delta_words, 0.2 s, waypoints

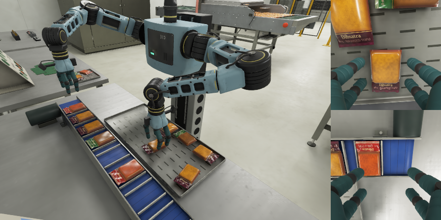R -437 376 787, 0 100 0, -65 0 76, 63, tips 19 -40 131, 19 40 131, -19 40 131, -19 -39 131. L -29 504 573, 1 100 0, 57 0 -82, 61, tips 19 39 131, 19 -39 131, -19 -39 131, -19 39 131. Base. Camera 1388, 0 54 84, 100 -1 0

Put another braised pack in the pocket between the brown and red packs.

R right 0 open 1t500500500i500501500m500501500r500499500 L down 16 tipaway 0t500500500i500500500m500499500r500500500 B500500500
